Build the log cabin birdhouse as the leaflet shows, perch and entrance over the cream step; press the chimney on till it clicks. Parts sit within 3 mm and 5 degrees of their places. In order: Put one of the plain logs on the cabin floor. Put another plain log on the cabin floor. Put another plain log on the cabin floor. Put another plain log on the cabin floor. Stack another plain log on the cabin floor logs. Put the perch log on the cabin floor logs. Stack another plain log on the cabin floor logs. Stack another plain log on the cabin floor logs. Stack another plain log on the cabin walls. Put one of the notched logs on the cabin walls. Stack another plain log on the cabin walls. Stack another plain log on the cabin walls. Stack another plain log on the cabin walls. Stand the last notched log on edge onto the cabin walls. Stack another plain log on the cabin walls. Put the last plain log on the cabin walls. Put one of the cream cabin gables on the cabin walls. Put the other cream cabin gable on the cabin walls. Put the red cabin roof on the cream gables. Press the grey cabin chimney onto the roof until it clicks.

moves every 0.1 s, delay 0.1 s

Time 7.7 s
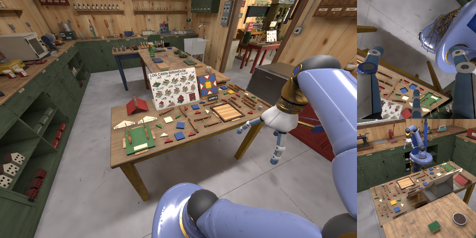C542 R575589318499600500410499456142t500418647i571541647m429541647e546542244 E474542

hold
R500498500
R500493500e500493500
R500487500e500486500
R500481500e500481500
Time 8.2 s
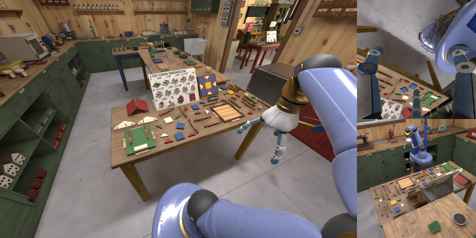C542 R575589318499600500410499456142t500418647i571541647m429541647e546543244 E474542

R500476500e500479501
R500473501e500478502
R500476500e500479501
R500480500e500480500
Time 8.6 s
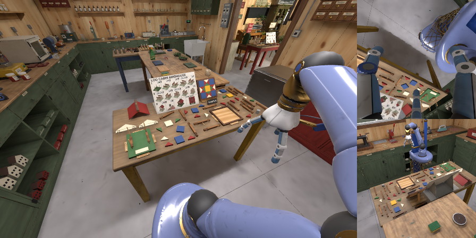C542 R575587318499600500410499456142t500418647i571541647m429541647e546543245 E474542

R500480500e500480500
R500481500e500480500
R500481500e500480500
R500481500e500480500
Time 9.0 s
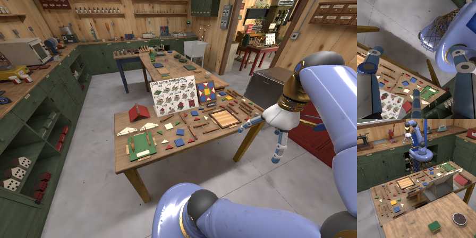C542 R575587318499600500410499456142t500418647i571541647m429541647e546543245 E474542

R500480500e500480500
R500480500e500480500
R500480500e500480500
R500480500e500480500
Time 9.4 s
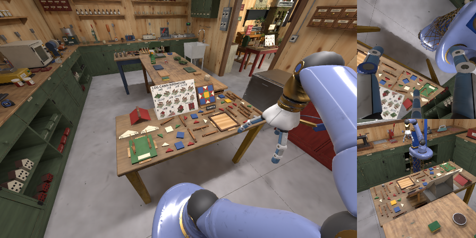C542 R575587318499600500410499456142t500418647i571541647m429541647e546543245 E474542

R500481500e500480500
R500483500e500480499
R500489500e501483498
R500495500
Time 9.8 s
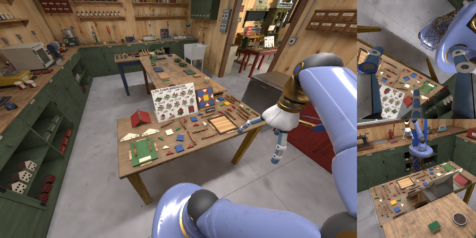C542 R575589318499600500410499456142t500418647i571541647m429541647e546543245 E474542

hold
hold
Rt500498499i502501499m498501499
Rt500491495i508505495m492505495
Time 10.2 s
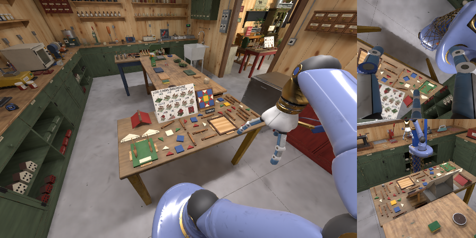C542 R575589318499600500410499456142t500418647i571541647m429541647e546542244 E474542

Rt500482488i517510489m483510489
Rt500477484i521512485m479512485
Rt500482485i517510486m483510486
Rt500491491
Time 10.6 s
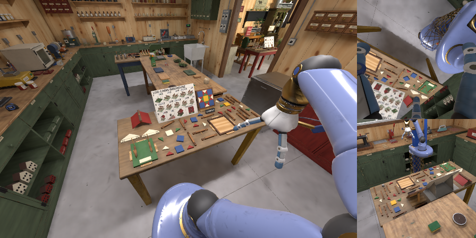C542 R575589318499600500410499456142t500396633i589552635m411552635e546542244 E474542

Rt500497497
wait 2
R499499501
R495496506501500498500e492496503
R489492515502501495500e481491508
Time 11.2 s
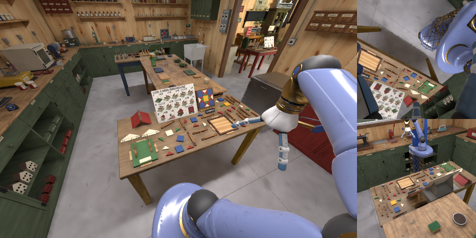C542 R575589318499600500410499456142t500391627i595555629m405555629e546542245 E474542

R481490525503502493500e471487516
R474492537503501491500e463484525
R470500548503500491500e460484535
R468513557502500494500e463486546
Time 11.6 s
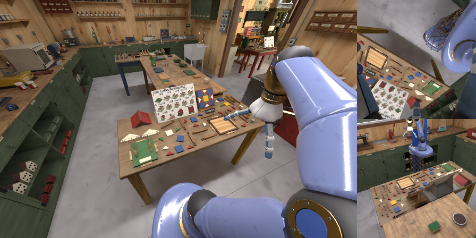C542 R568585329510599503410510458142t500391627i595555629m405555629e534537252 E474542

R469529561500500497500e470491554
R472544561499500501500e480497559
R476555556499501505500
R481558546499501508500
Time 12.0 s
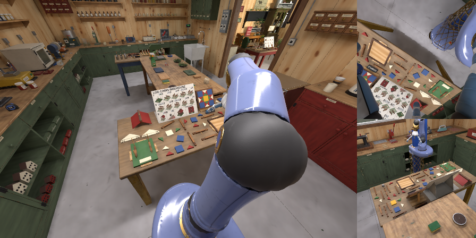C542 R555597354515599502410515458142t500391627i595555629m405555629e521533275 E474542

R484554536499502509500e509508543
R487543525500502508500e514508531
R493529516501502507500e511506518
R496514507
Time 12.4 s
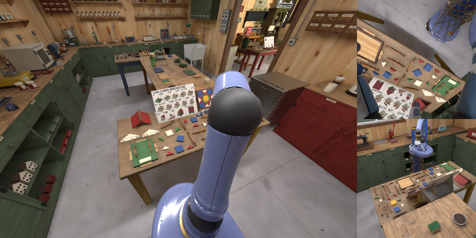C542 R548620370504600499408503461142t500391627i595555629m405555629e524536295 E474542

R498504502
R499500500501500501500
R500499500
hold
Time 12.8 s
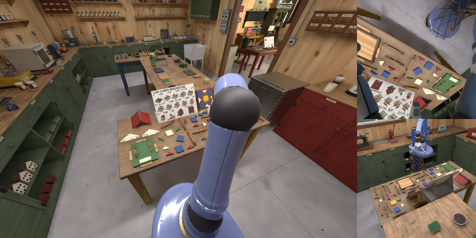C542 R546624372500600500408500461142t500391627i595555629m405555629e525537298 E474542

R497505503t500505504i495497504m505497504
R491518511t500511509i490494508m510494508
R484531519t500511509i489493509m511493509
R478542526t500511508i490494507m510494507
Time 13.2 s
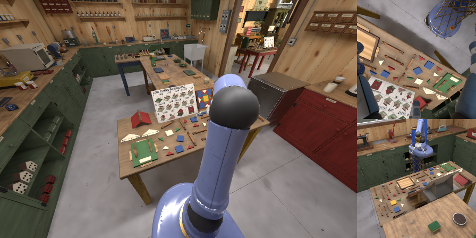C542 R545627375500600500408500462142t500396632i591552632m409552633e525538301 E474542

R475547529t500513509i493496505m507496505
R474549531501500500500t500511508i492495506m508495506
R474550531t500511506i489494507m511494507
R474549531t500510504i489494506m511494506
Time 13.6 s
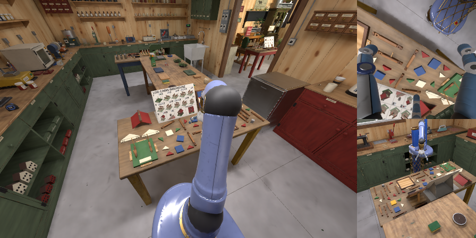C542 R536644385500600499408499462142t500410642i581547640m419547640e525546316 E474542

R474548530t500508502i490494504m510494504
R476544527502500500500i492495502m508495502
R481535522t500503500i490494501m510494501
R488522514t500504500i490494500m510494500
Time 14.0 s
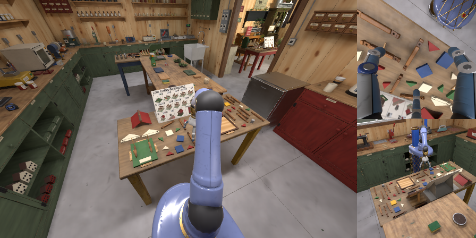C542 R524668399500600499408500462139t500422647i567539647m433539647e522559332 E474542

R494511507t500507500i491495500m509495500
R498504502t500510500i491495500m509495500
R499501501t500509500i490495500m510495500
Rt500508500i491495500m510495500
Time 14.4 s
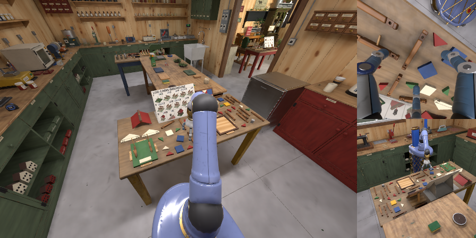C542 R520674403500600500408500462115t500430647i555532647m445532647e521563337 E474542

Rt500508500i491495500m509495500
Rt500508500i490494500m510494500
Rt500508500i490494500m510494500
Rt500509500i490494500m510494500
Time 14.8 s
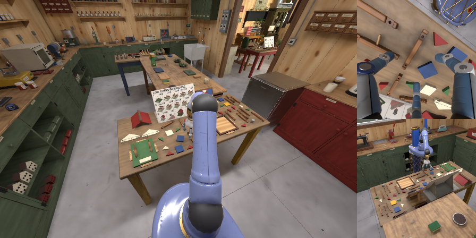C542 R520674403500600500408500462090t500441647i543525647m457525647e520563337 E474542

Rt500509500i490494500m511494500
Rt500509500i489494500m511494500
Rt500511499i490494499m510494499
Rt500512499i495497499m505497499
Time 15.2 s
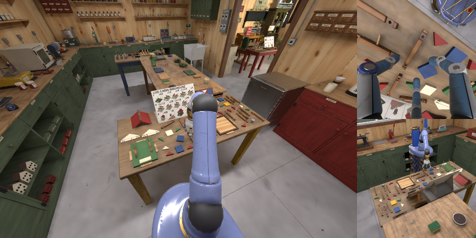C542 R520674403500600500408500462063t500453647i531518647m470518647e521563337 E474542

Rt500512500i497498500m503498500
Rt500512500
Rt500505499i490494497m510494497
R501501500t500501500i499500500m501500500
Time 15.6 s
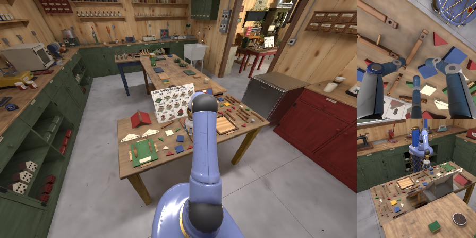C542 R520674403500600500408500462044t500468647i525515647m475515647e521563337 E474542

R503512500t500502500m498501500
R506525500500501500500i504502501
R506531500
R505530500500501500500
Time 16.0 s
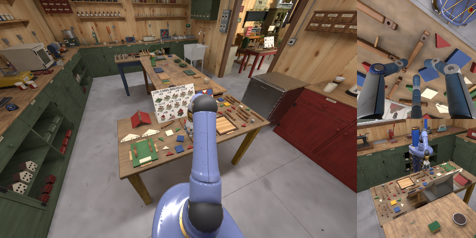C542 R521680403500600500407500462040t500471646i524514646m476514646e521566339 E474542

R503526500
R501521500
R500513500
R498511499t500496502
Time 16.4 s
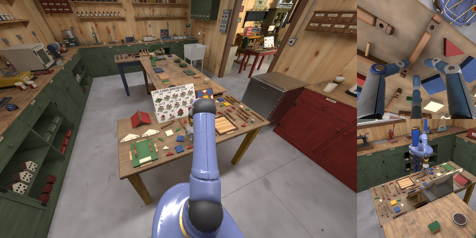C542 R523690404500600501407501463039t500475644i524514646m476514646e522572344 E474542

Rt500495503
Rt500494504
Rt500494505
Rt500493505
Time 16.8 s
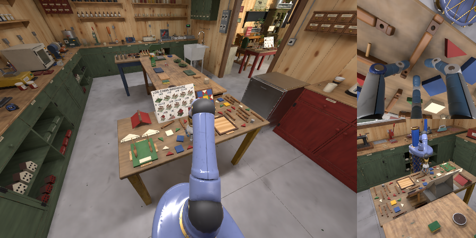C542 R523690404502600502407502463038t500475644i524514646m476514646e521572344 E474542

Rt500492505
R498500499t500492505
R498487498t500492504
R505478494t500493503
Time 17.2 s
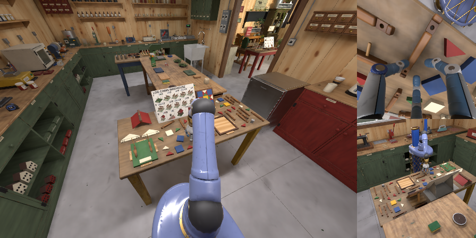C542 R523689404502600501407502463040t500472647i524514646m476514646e521571343 E474542

R513473488t500500499
R513479487t500504498
R509489491
R505496496499501500500t500503498
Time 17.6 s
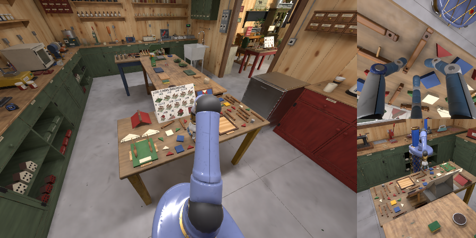C542 R527680399500600501407500463043t500469648i524514646m476514646e524564337 E474542

R503498498
hold
hold
hold
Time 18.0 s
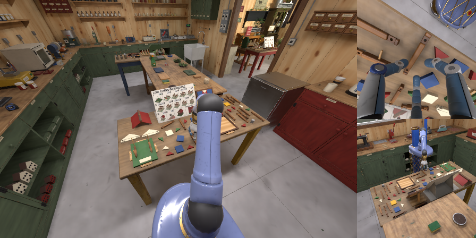C542 R528678398500600500407500464041t500472646i524514646m476514646e525563336 E474542

R500500499
hold
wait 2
R500511500
R500522500
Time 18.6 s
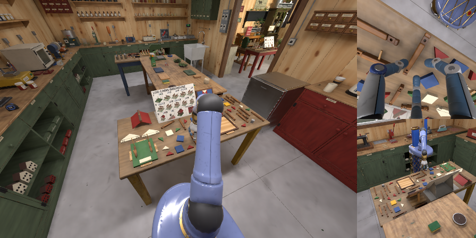C542 R528678398500600500407500464041t500472646i524514646m476514646e525563336 E474542

R500525500
R500522499
R500518499501499500500
R500515500
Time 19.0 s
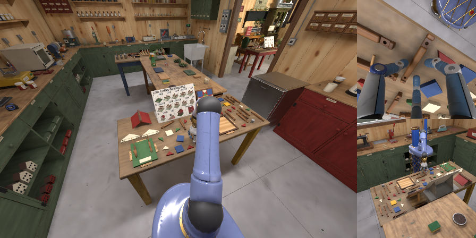C542 R528687398500600500407500464041t500472646i524514646m476514646e525568340 E474542

R500509500
hold
hold
hold
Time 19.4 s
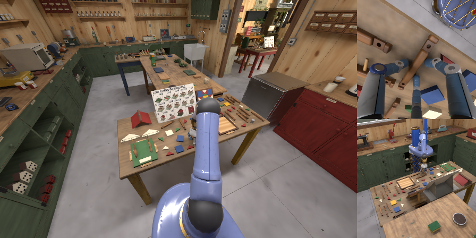C542 R528692398500600500407500463041t500472646i524514646m476514646e526570342 E474542

Rt500502500i498499500m502499500
Rt500507500i493496500m506496500
Rt500511500i490494500m510494500
Rt500511500i490495500m510494500
Rt500507498i491495496m509495496
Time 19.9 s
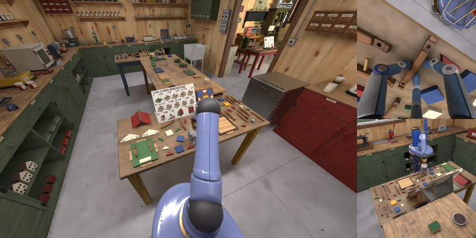C542 R528692398500600500407500463028t500478646i519511647m481511646e526570342 E474542

Rt500516491i479487486m520488486
R499498500500501500500t500526483i471481475m529481476
R496485500500502500500t500528481i477482479m523482480
R489472499500505500500t500527483i478482479m522483480
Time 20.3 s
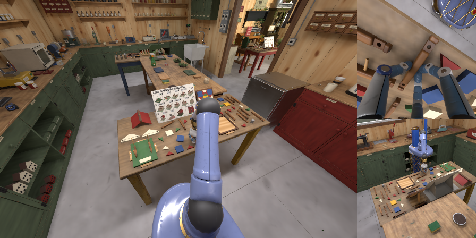C542 R528692398500600500407500464010t500482646i506508642m494508641e526570341 E474542

R470470498500512500500
R452474498499520500500e464486489
R443478498499523500500
R441479497500524500500
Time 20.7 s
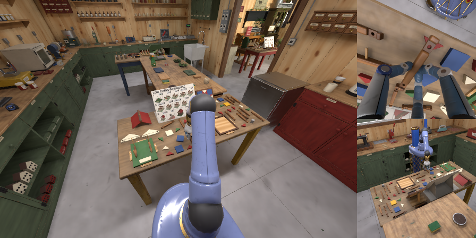C542 R516680397500600501402500481009t500483645i505508641m495509641e516563336 E474542

R442479497500525500500
R442479497499525500500
R441478498499524500500
R441479498500524500500
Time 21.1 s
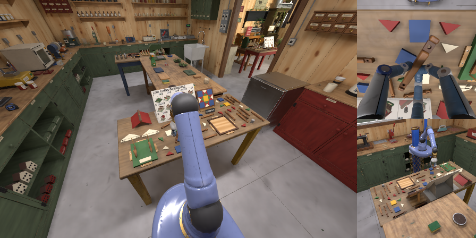C542 R491671396501600500402501518009t500483645i505508641m495509641e501560331 E474542

R442479497500525500500
R442480497500525500500
R441484497500525500500
R440489497499525501500
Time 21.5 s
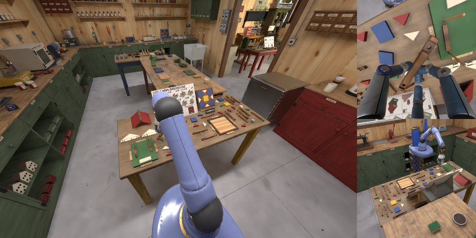C542 R465662395502600500415502553009t500483645i505508641m495509641e487561327 E474542

R439494497499525501500
R440499498500525500500
R444501498500524500500
R451501498500521501500
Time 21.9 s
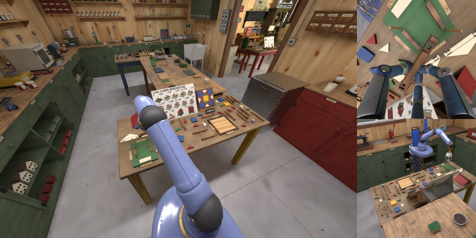C542 R439659394502600498441503580009t500483645i505508641m495509641e474571327 E474542

R467501498500514501500
R482501499501508501500
R493500500501504501500
R498499501
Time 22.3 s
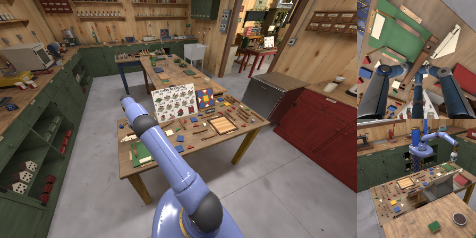C542 R424659393502600498460503592009t500483645i505509641m495509641e466581328 E474542

hold
R500500500
hold
hold
hold
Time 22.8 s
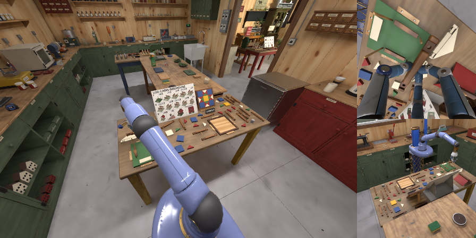C542 R423659393501600498461502592009t500483645i505509641m495509641e466581328 E474542

R502504499
R504508497499501501500
R504510496
R504510496500501501500
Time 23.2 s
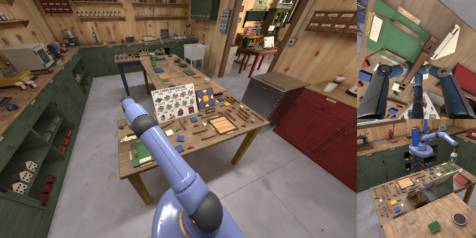C542 R424662392500600497462503593009t500483645i505509641m495509641e466581327 E474542

R504509496
R503508497500501500500
R501508499
R500508500
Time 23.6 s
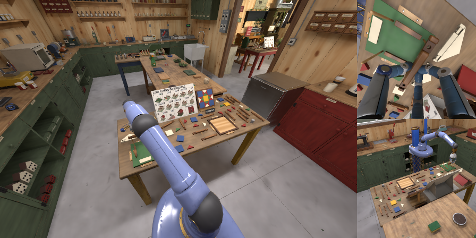C542 R425665391500600497463502593009t500483645i505509641m495509641e467579327 E474542

R500508500
R500507499
R500504500
hold
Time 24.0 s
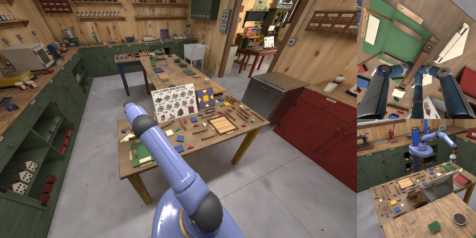C542 R425669391500600497463503593009t500483645i505509641m495509641e466580327 E474542

R500500500
hold
R500503500
R500515499e495506500
R500528499e494512502
R500535500e495516504
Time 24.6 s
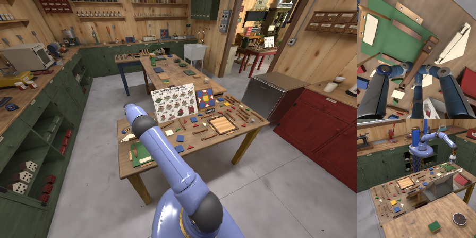C542 R425672391500600497463503593009t500483645i505509641m495509641e465582327 E474542

R501536500e495518505
R500530500
R500521500
R500510500
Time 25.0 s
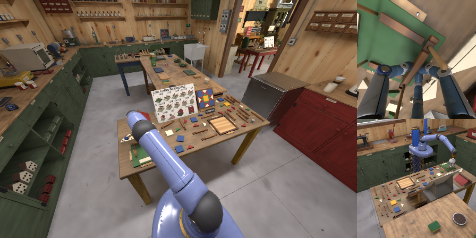C542 R425687391500600497463503593009t500483645i505509641m495509641e463589329 E474542

hold
hold
Rt500520488i483486485m517486486
Rt500507497i494495496m506495496
R500500501t500499500i501500500m499500500
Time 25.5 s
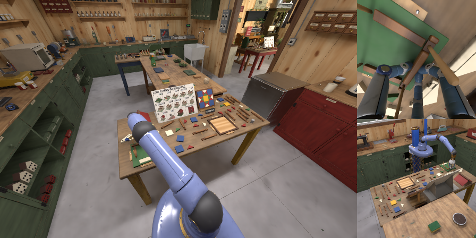C542 R425689391500600497463503593009t500483645i505509641m495509641e463591330 E474542

Rt500499500i501501500m499501500
R500500501t500499500i501501500m499501500
R499497501t500499500i501501500m499501500
R500485501t500495500i507503501m493503501
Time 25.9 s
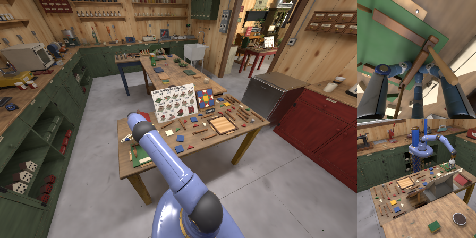C542 R425689391500600497463503593014t500480646i507510642m493510642e463591330 E474542

R500472501t500491500i512504502m488503503
R500460500t500491501i513503504m487503504
R500452500t500497501i510502503m490502503
R501448499m494501502
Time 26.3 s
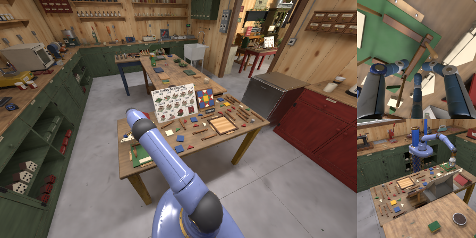C542 R425678391500600498464502593033t500471646i518513644m483513644e464585328 E474542

R505451500i503500501m496501501
R524467503
R546485506
R560497508i501500500
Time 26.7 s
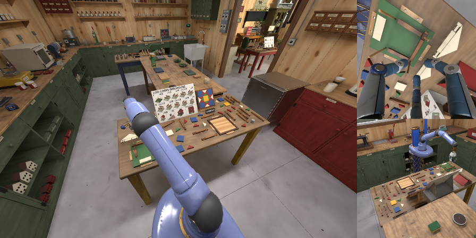C542 R429659392500600498463502593040t500472647i524514646m477514646e469575326 E474542

R563503508
R563507508500500499500
R563509508
R563510508e522491505
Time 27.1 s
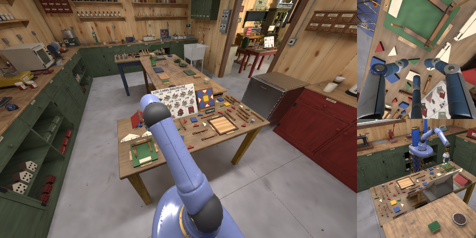C542 R456660395499600498463502593040t500472647i524514647m476514646e481565326 E474542

R563511508e522494507
R563511508501500500500e524497509
R563511508
R563511508
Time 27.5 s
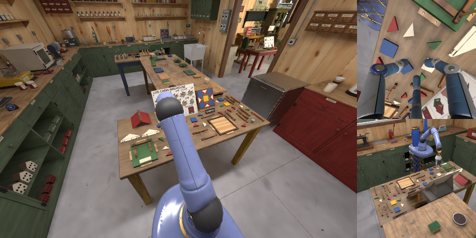C542 R483664399499600498463501593040t500472647i524514647m476514646e491562329 E474542

R562511509
R563511508500500499500
R563511508
R562511508501499499500
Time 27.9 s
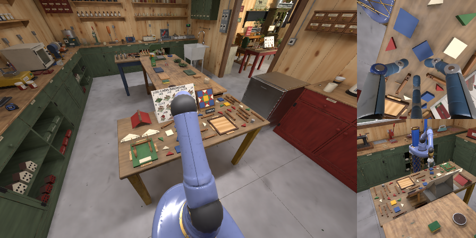C542 R511669402499600499463501593040t500472647i524514647m476514646e503563335 E474542

R563511508
R563511507
R562511508
R557510507
